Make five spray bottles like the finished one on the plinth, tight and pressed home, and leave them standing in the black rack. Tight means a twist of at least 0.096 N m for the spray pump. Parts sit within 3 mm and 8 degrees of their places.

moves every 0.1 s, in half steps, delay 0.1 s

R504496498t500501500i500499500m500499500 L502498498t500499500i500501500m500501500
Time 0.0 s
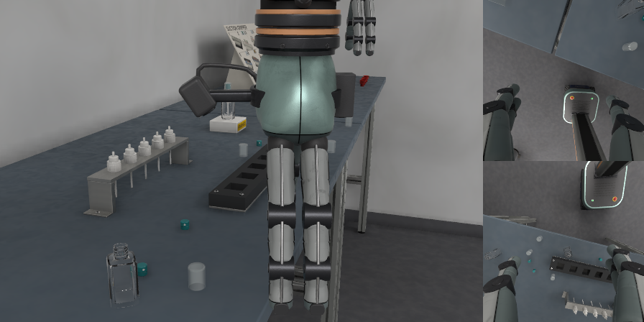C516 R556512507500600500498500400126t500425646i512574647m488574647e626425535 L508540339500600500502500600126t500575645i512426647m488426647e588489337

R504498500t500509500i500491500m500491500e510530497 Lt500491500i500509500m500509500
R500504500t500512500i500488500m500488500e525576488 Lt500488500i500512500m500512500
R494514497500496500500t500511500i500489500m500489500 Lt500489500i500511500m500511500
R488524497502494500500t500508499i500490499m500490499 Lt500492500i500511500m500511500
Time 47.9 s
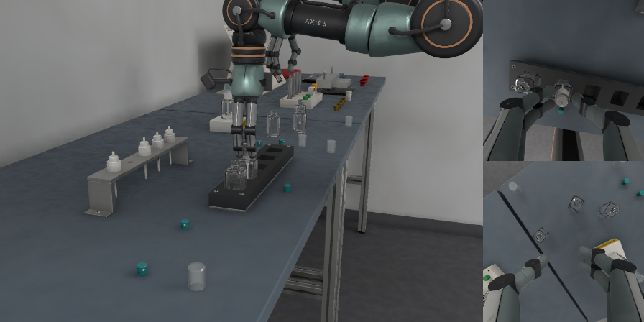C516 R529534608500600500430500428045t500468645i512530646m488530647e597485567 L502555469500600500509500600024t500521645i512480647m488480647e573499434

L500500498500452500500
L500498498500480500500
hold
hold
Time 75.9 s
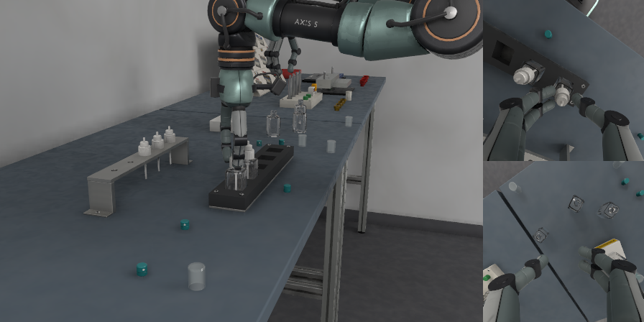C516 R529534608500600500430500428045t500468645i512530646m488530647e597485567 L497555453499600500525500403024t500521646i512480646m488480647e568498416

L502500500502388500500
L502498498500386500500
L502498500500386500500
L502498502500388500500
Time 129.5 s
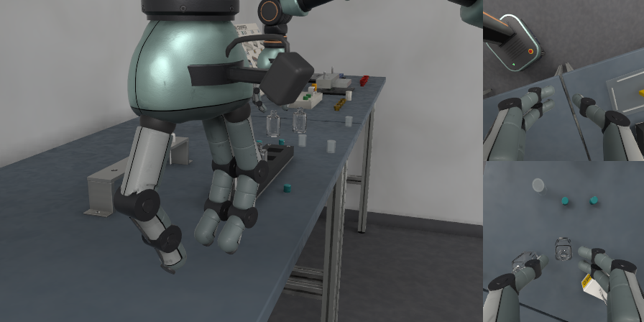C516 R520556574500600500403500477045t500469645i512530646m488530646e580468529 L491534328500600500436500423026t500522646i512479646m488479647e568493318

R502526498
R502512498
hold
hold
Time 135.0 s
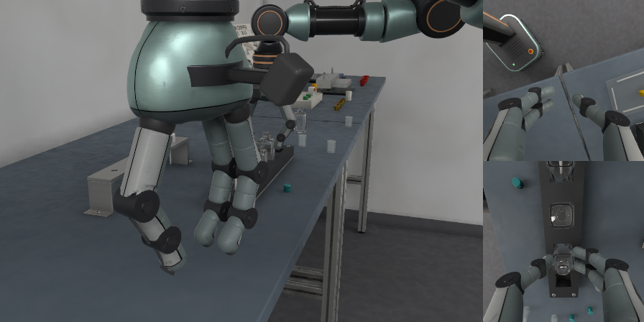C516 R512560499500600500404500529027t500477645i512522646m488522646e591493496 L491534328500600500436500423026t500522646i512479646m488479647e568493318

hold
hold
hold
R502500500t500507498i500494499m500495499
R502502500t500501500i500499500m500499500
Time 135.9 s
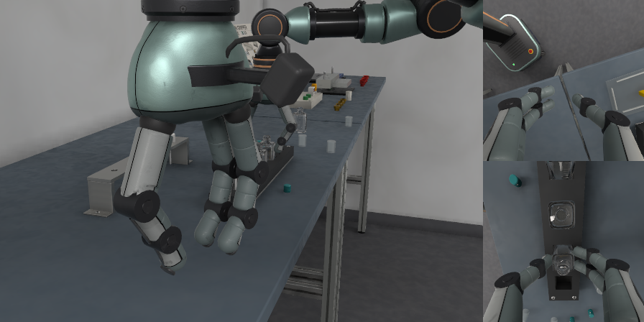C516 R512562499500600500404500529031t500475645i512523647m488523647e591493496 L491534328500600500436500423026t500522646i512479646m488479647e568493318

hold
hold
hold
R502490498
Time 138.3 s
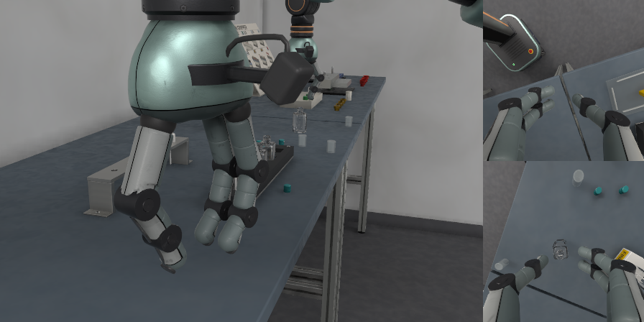C516 R538549584499600499403499477045t500468645i512530647m488530647e592454538 L491534328500600500436500423026t500522646i512479646m488479647e568493318

hold
hold
hold
hold
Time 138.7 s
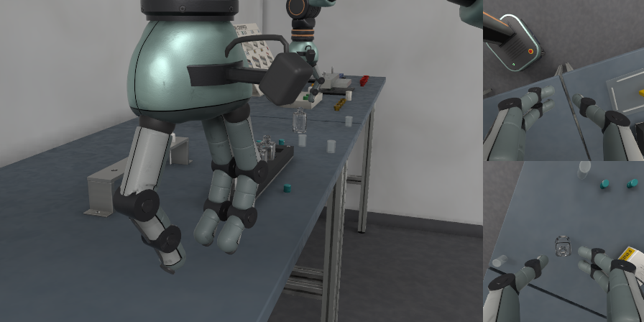C516 R539551586500600500403499476045t500468645i512530647m488530647e591456537 L491534328500600500436500423026t500522646i512479646m488479647e568493318

hold
R502508498
R502520496
R502536496
R502548498
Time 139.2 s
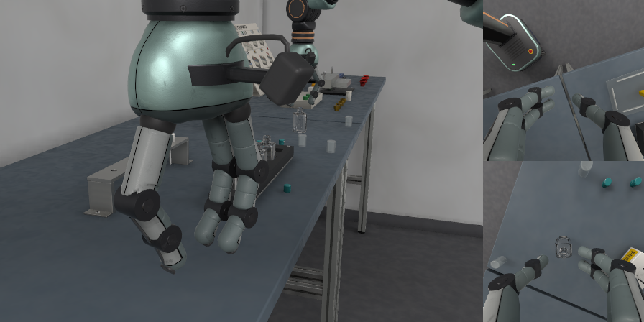C516 R539553586500600500403500476045t500468645i512530647m488530647e590458536 L491534328500600500436500423026t500522646i512479646m488479647e568493318

R502544498500500498500
R500528498
R500512496
hold
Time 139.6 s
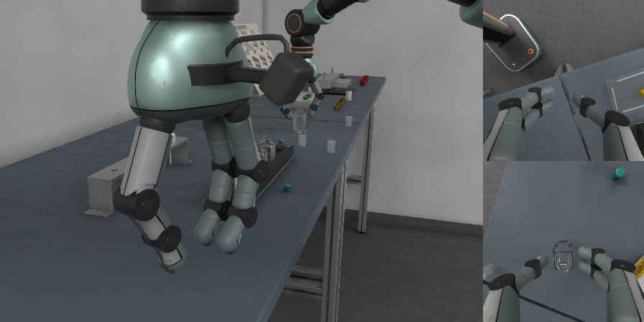C516 R539562586500600499403500476045t500468645i512530647m488530647e582466531 L490534328500600500436500423026t500522646i512479646m488479647e568493318

R504496498
hold
Rt500504500i500496500m500496500
Rt500505500i500495500m500495500
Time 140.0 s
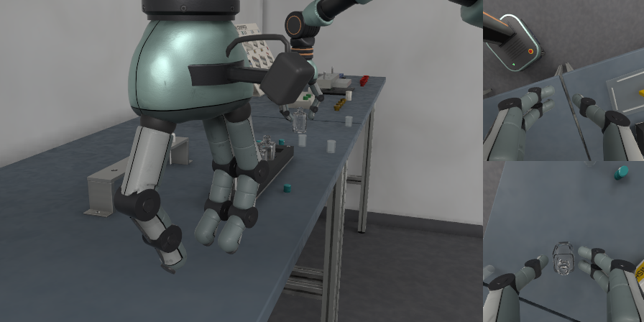C516 R539563585501600500403500476045t500468645i512530647m488530647e582466531 L491534328500600500436500423026t500522646i512479646m488479647e568493318

R500498498t500505500i500495500m500495500
Rt500505500i500495500m500495500
Rt500505500i500495500m500495500
Rt500505500i500495500m500495500
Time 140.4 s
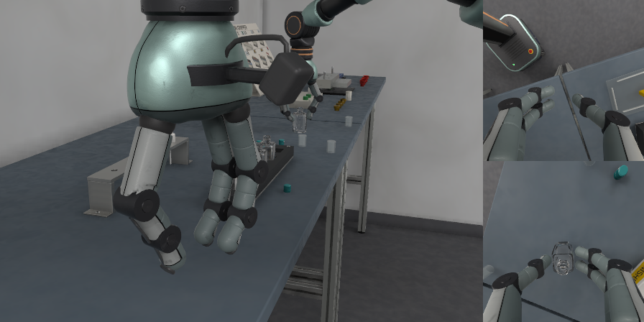C516 R539563586501600500403500476034t500474645i512525647m488525647e582466531 L490534328500600500436500423026t500522646i512479646m488479647e568493318

Rt500502500i500495500m500495500
Rt500503499i500498499m500498499
Rt500508497i500495498m500495498
Rt500513495i500491497m500492497
R502496498t500513495m500491497
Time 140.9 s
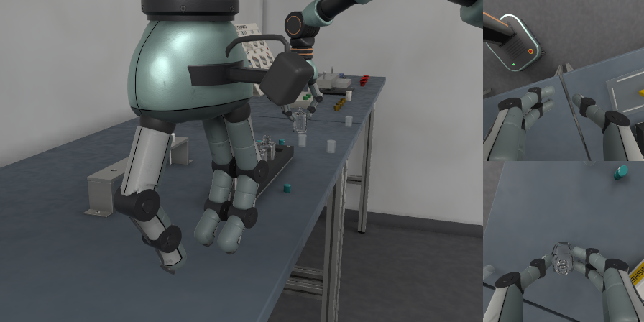C516 R539563585501600500403500476029t500476645i512522647m488522647e582466531 L491534328500600500436500423026t500522646i512479646m488479647e568493318

R502488498t500513496i500490497m500490497
R500478496
R494466475500506502500
R487460449500512502500
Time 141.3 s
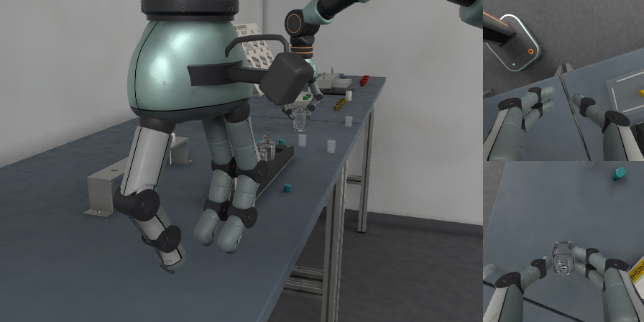C516 R539561585500600500403500476027t500478645i512522646m488522646e584465532 L491534328500600500436500423026t500522646i512479646m488479647e568493318

R477464416500518500500
R470470391500524500500
R465474376500526500500
R465480376498528500500
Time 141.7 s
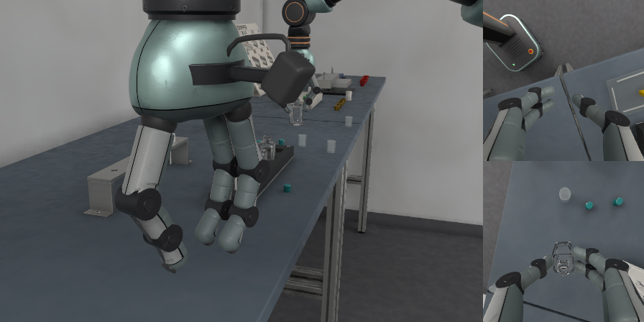C516 R534554569500600501401500489027t500478645i512522646m488522646e595457536 L491534328500600500436500423026t500522646i512479646m488479647e568493318

R465484376498528500500
R465486374498528502500
R465490376500528502500
R464494382500528500500
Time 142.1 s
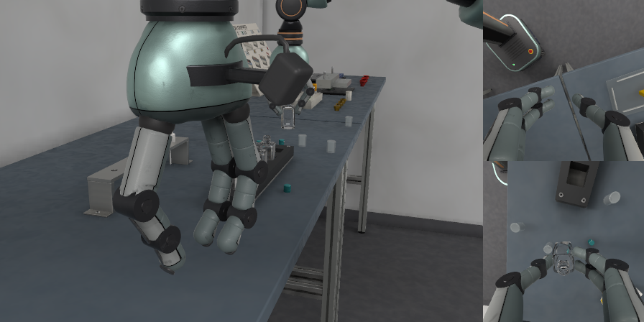C516 R526551543500600500400500509027t500478645i512522646m488522646e598459534 L490534328500600500436500423026t500522646i512479646m488479647e568493318

R466498385500528500500
R471504399500524500500
R480510428498516500500
R490514459498508500500
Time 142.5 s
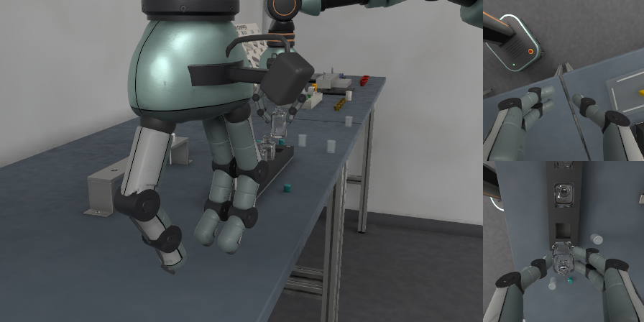C516 R519551519500600501404500528027t500478645i512522646m488522646e597477520 L491534328500600500436500423026t500522646i512479646m488479647e568493318

R497510484
hold
hold
hold
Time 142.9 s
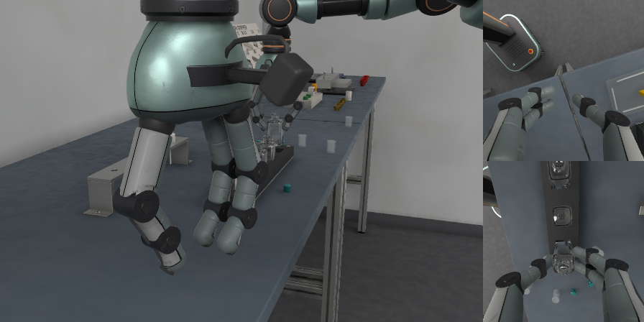C516 R517553514501600500405501531027t500478645i512522646m488522646e596482514 L491534328500600500436500423026t500522646i512479646m488479647e568493318

hold
R502502500
R502506502502500502500
R502508500
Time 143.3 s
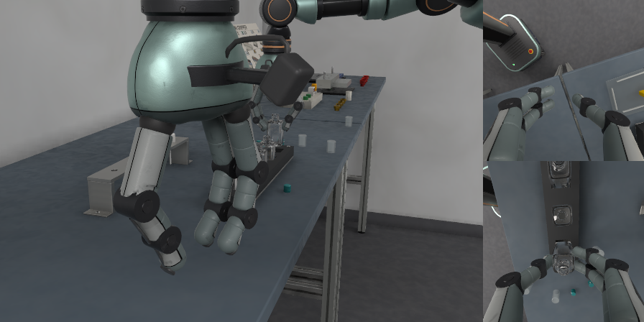C516 R517554514500600500405500531027t500478645i512522646m488522646e596482514 L491534328500600500436500423026t500522646i512479646m488479647e568493318

R502508500
R502510500
R502510500
R502510498
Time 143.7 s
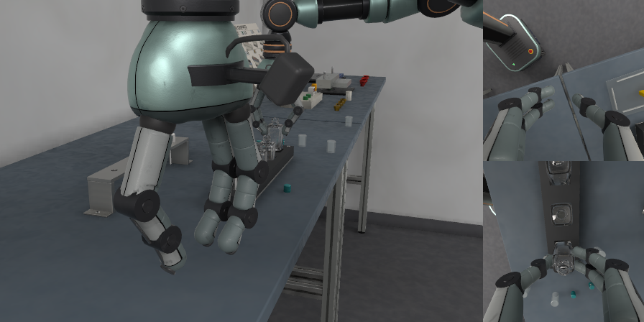C516 R517557514500600500405500531027t500478645i512522646m488522646e596484513 L491534328500600500436500423026t500522646i512479646m488479647e568493318

R502508498
R502508498
R502510500
R502510500
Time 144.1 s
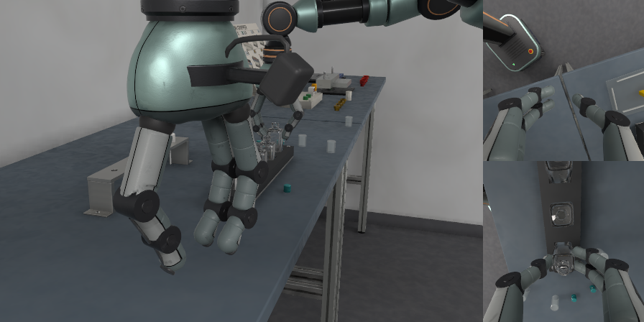C516 R517559514500600500405500531027t500478645i512522646m488522646e596485511 L491534328500600500436500423026t500522646i512479646m488479647e568493318

R500510500
R502510500
R502508498
hold
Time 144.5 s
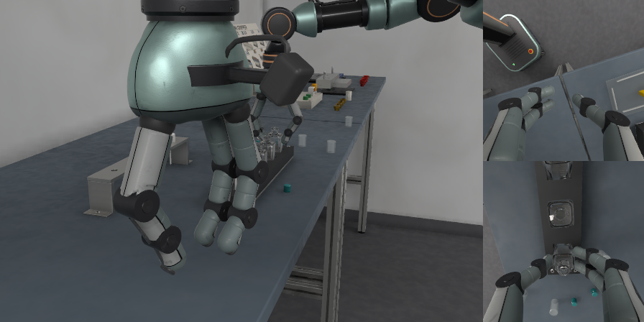C516 R517561514500600500405500531027t500478645i512522646m488522646e595485510 L491534328500600500436500423026t500522646i512479646m488479647e568493318

hold
hold
R502500500t500508498i500493498m500493498
R502502500t500502500i500498500m500498500
Rt500499500i500501500m500501500
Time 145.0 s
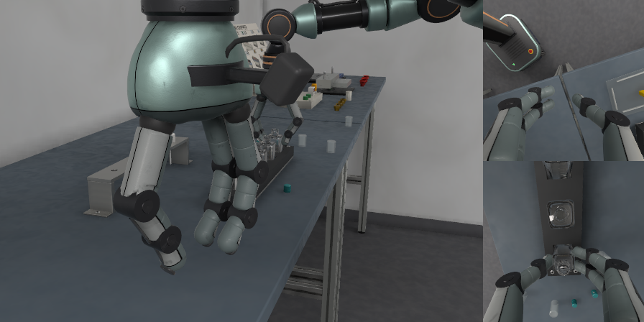C516 R517562514500600500405500531028t500477645i512522647m488522646e595486509 L491534328500600500436500423026t500522646i512479646m488479647e568493318

Rt500498500i500503500m500503500
Rt500497500i500504500m500504500
Rt500495500i500506500m500505500
Rt500494500i500506500m500506500
Rt500495500
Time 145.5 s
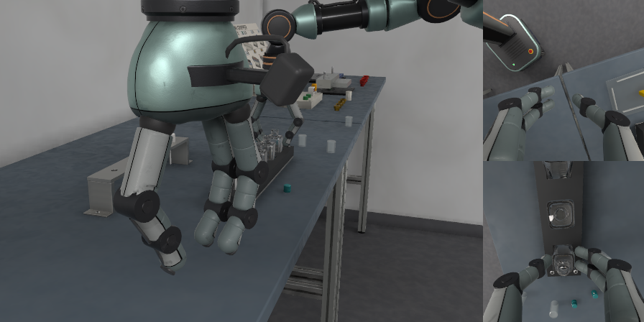C516 R517562514500600500405500531036t500474645i512526647m488526647e595486509 L491534328500600500436500423026t500522646i512479646m488479647e568493318

hold
Rt500505500i500495500m500495500
R502490500t500505500m500495500
R502480500t500505500m500495500
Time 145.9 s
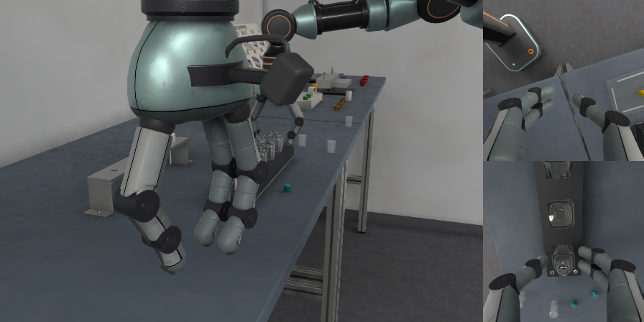C516 R517562514500600500405500531043t500470645i512529647m488529647e595486509 L491534328500600500436500423026t500522646i512479646m488479647e568493318

R502462500t500501500i500499500m500499500
R498448498500496500500t500505499i500496499m500496499
R479444492500470500500t500502500i500497500m500497500
R455450488500438498500t500504499i500496499m500496499
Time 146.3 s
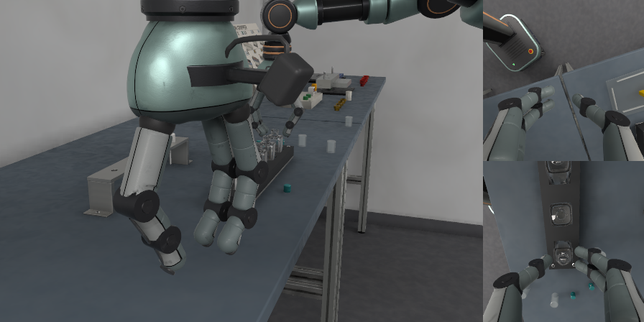C516 R517555514500600501405499530033t500475645i512525647m488525646e596483513 L491534328500600500436500423026t500522646i512479646m488479647e568493318

R435462482500414498500t500500501i500499500m500499500
R428474479500402500500
R426480479500396500500
R428482479500394500500
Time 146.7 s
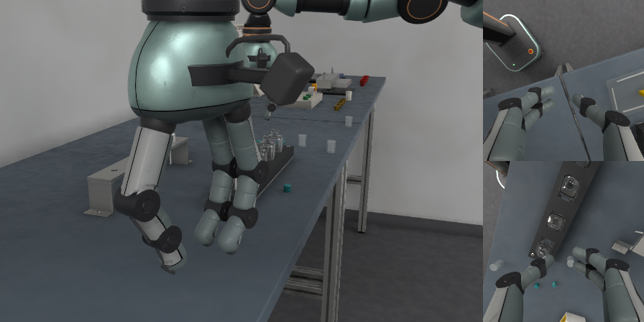C516 R505547511500600500403500475028t500477646i512522646m488522646e585487508 L490534328500600500436500423026t500522646i512479646m488479647e568493318

R430486480500396498500
R427488481502396500500
R425488481502398500500
R426490479500396500500
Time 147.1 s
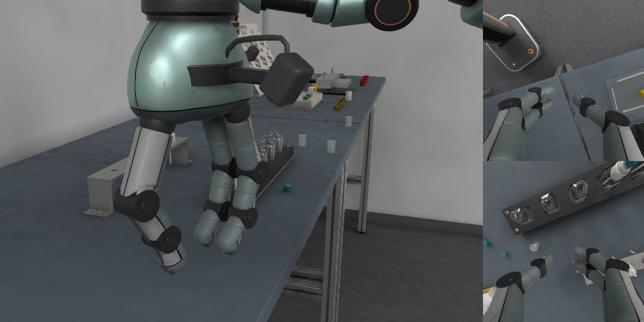C516 R489544507500600500448500415029t500477646i512522646m488522646e568490499 L491534328500600500436500423026t500522646i512479646m488479647e568493318

R428494479500396500500
R427496481500396500500
R433498482502404500500
R439502484502412502500
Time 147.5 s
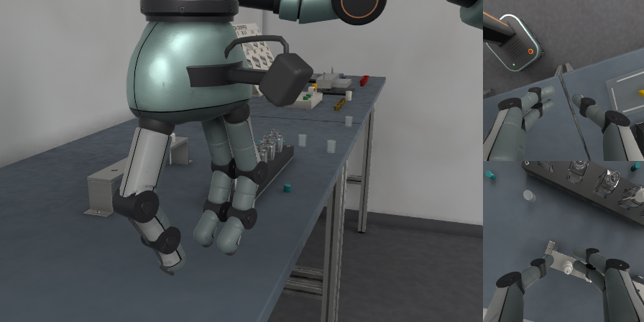C516 R472543502501600500521500402029t500477646i512522646m488522646e551487490 L490534328500600500436500423026t500522646i512479646m488479647e568493318

R457508488500436502500
R477510492500462500500
R492506497500482500500
R500500500
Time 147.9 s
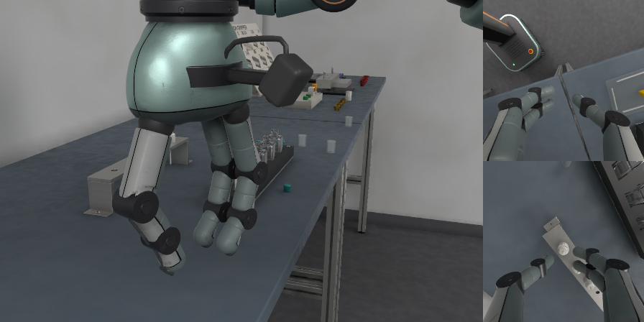C516 R462545500501600500565500424029t500477646i512522646m488522646e541482486 L490534328500600500436500423026t500522646i512479646m488479647e568493318

hold
hold
hold
hold
R502508500
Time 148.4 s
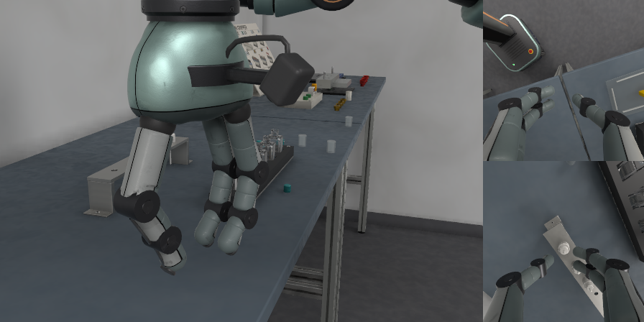C516 R462545500500600500566500425029t500477646i512522646m488522646e540482486 L491534328500600500436500423026t500522646i512479646m488479647e568493318

R504518502
R504534502
R502544502
R502538500
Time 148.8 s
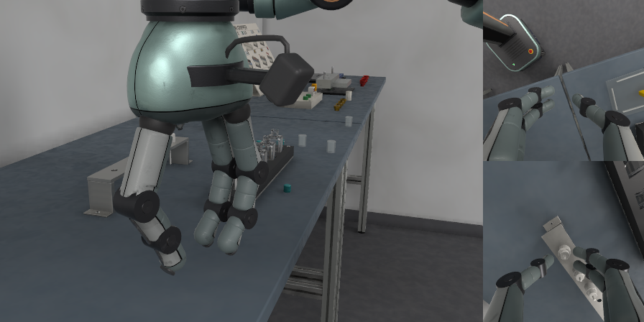C516 R462551500501600500566500425029t500477646i512522646m488522646e540482485 L491534328500600500436500423026t500522646i512479646m488479647e568493318

R502522500
R502510500
hold
hold
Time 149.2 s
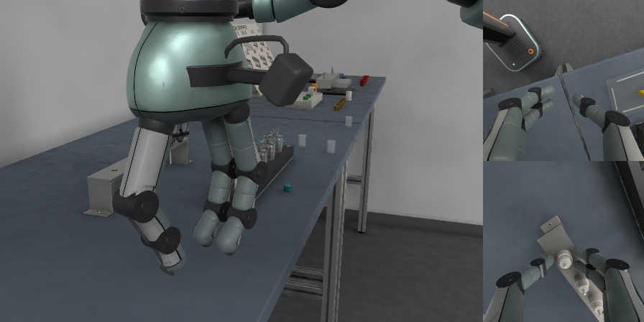C516 R462556500500600500566500425029t500477646i512522646m488522646e539481485 L490534328500600500436500423026t500522646i512479646m488479647e568493318

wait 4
R504498502
hold
hold
hold
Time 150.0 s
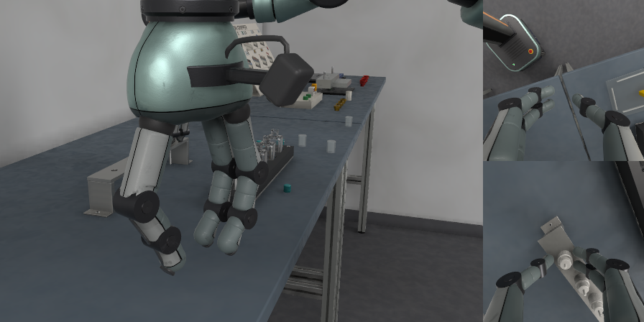C516 R462556500500600500566500425029t500477646i512522646m488522646e539481485 L491534328500600500436500423026t500522646i512479646m488479647e568493318

Rt500506499i500496500m500496500
hold
Rt500506499i500496500
Rt500505500i500496500m500496500
Rt500504500i500496500m500496500
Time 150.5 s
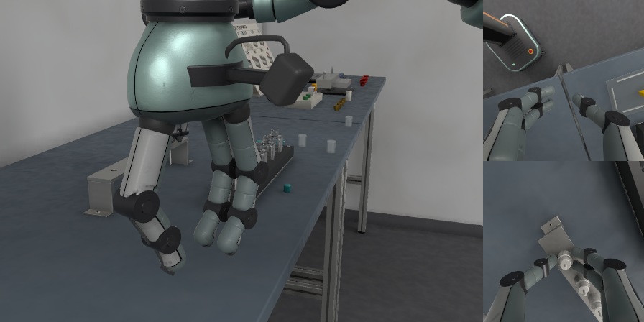C516 R462556500500600500566500425019t500482645i512518646m488519646e539481485 L491534328500600500436500423026t500522646i512479646m488479647e568493318

Rt500501500i500496500
Ri500501500m500500501
Rt500506498i500497499m500497499
Rt500511496i500494498m500493498
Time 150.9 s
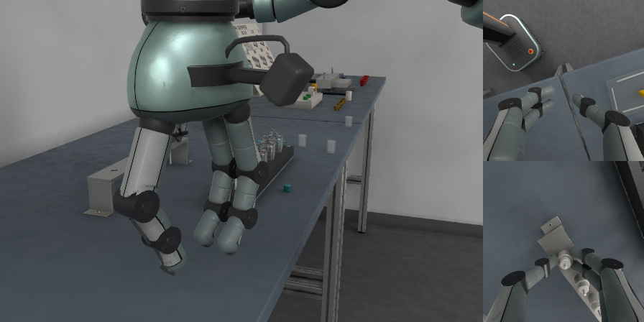C516 R462556500500600500566500425017t500483646i512517647m488517647e539481485 L491534328500600500436500423026t500522646i512479646m488479647e568493318

Rt500513495i500491497m500490496
R502494500
R502484500t500512495i500490496m500489496
R502468500
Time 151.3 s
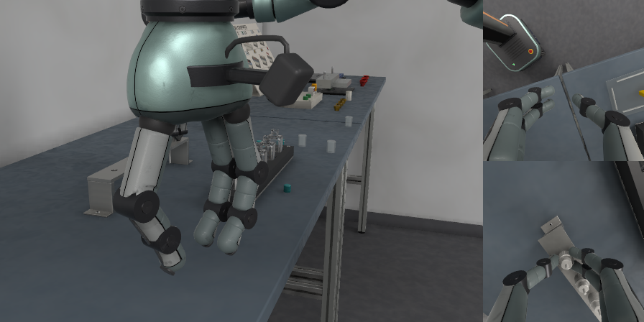C516 R462555500500600500566500425013t500486645i512516646m488517646e539481485 L490534328500600500436500423026t500522646i512479646m488479647e568493318

R504450500i500491497
R508436501500498500500
R514432501500496500500
R539438508500488500500
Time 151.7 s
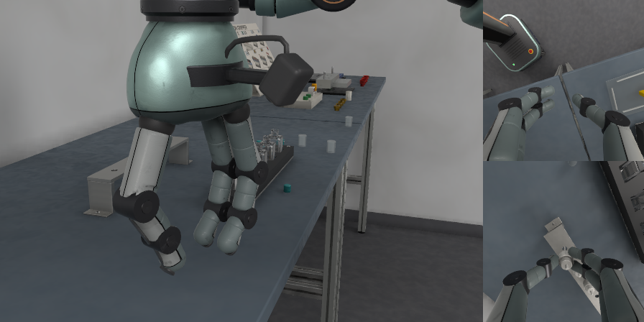C516 R463544501500600500567500426013t500486645i512515646m488517646e541482486 L491534328500600500436500423026t500522646i512479646m488479647e568493318

R577454519500476500500
R608472528500466500500
R626482533500460500500
R631488534498458498500
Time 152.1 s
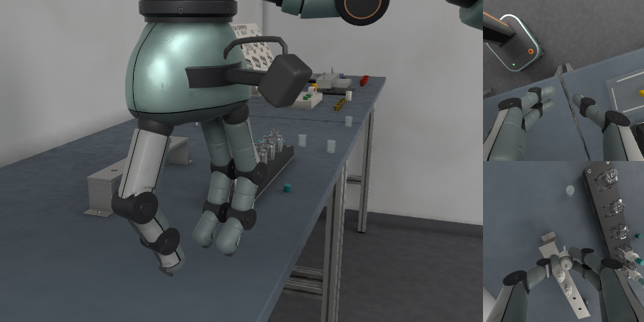C516 R479536505499600501580501440013t500486645i512515646m488517646e555488494 L490534328500600500436500423026t500522646i512479646m488479647e568493318

R630494532498458498500
R624500531498458498500
R612508528498462498500
R591512520498470498500
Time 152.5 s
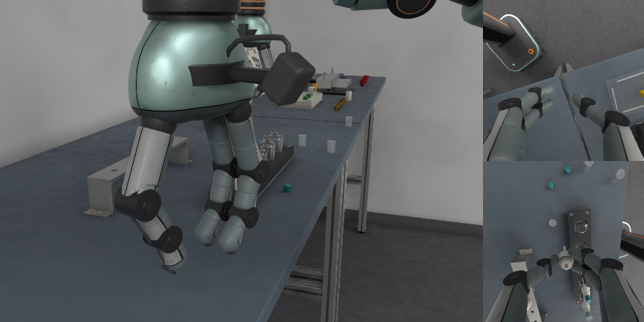C516 R506535512499600501594501466013t500486645i512515646m488517646e583484513 L491534328500600500436500423026t500522646i512479646m488479647e568493318

R559516511498480500500
R530512507500490500500t500509497i500493498m500491497
Rt500507497i500494498m500492497
R502500498
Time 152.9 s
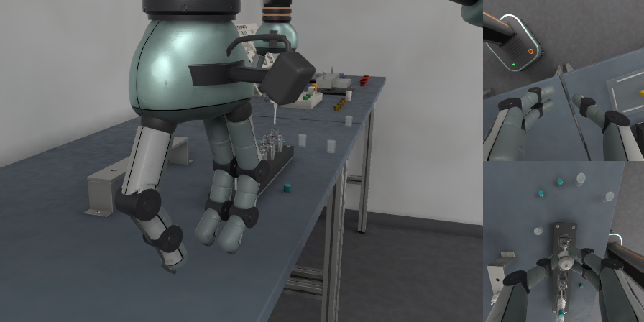C516 R517538514500600500598500479013t500486645i512515646m488517646e595473524 L491534328500600500436500423026t500522646i512479646m488479647e568493318

Rt500508497
Rm500493498
R504500500
R504504500
R502508500
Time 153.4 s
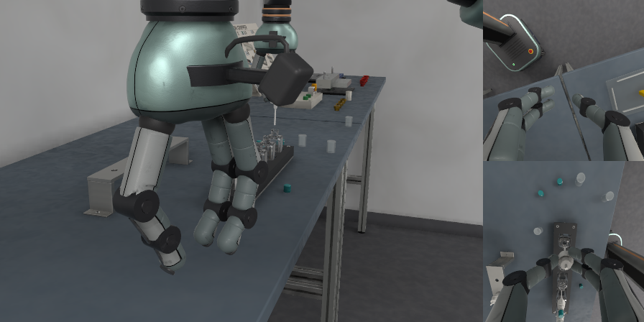C516 R517538514500600500598500478014t500485645i512515646m488517646e596473524 L491534328500600500436500423026t500522646i512479646m488479647e568493318

R500508498
R500508498
R502510500
R504510500
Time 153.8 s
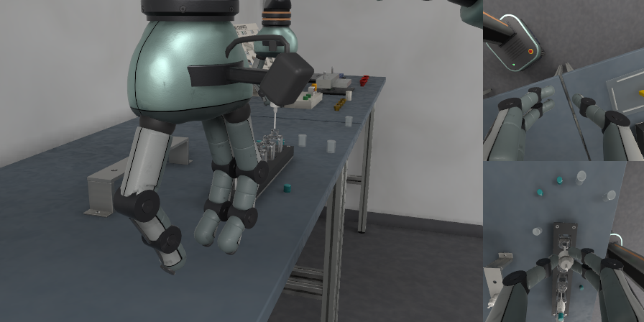C516 R516541514500600500598500478014t500485645i512515646m488517646e596475522 L491534328500600500436500423026t500522646i512479646m488479647e568493318

R504510498
R502510498
R502510500
R502510500
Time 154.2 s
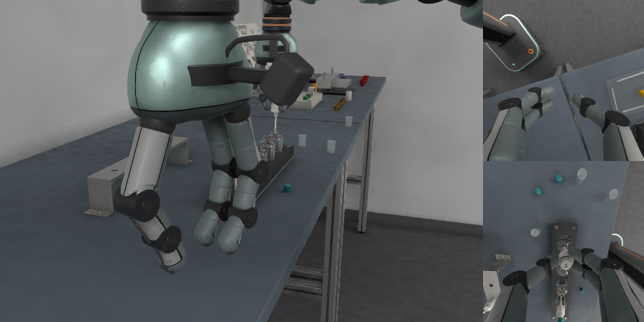C516 R517543514500600500598500478014t500485645i512515646m488517646e596477521 L491534328500600500436500423026t500522646i512479646m488479647e568493318

R502510498
R502508498
R502510500
R502510500
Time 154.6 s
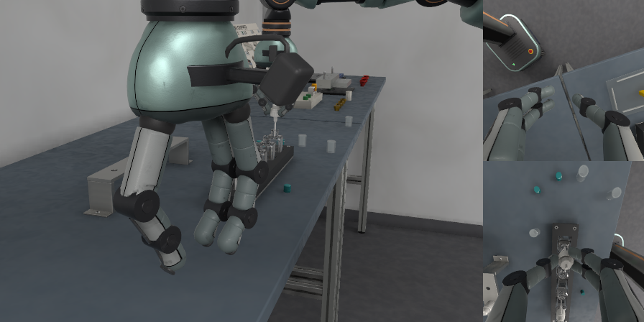C516 R517546514500600500598500478014t500485645i512515646m488517646e596478519 L491534328500600500436500423026t500522646i512479646m488479647e568493318

R502510500
R502508498
R502510498
R500510500
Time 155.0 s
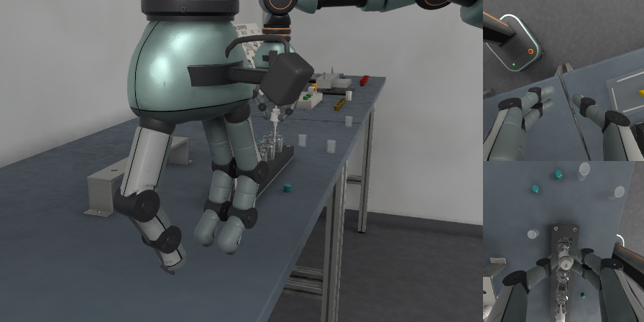C516 R517548514500600500598500478014t500485645i512515646m488517646e596480518 L491534328500600500436500423026t500522646i512479646m488479647e568493318

R500510500
R502508500
R502508498
R502510498
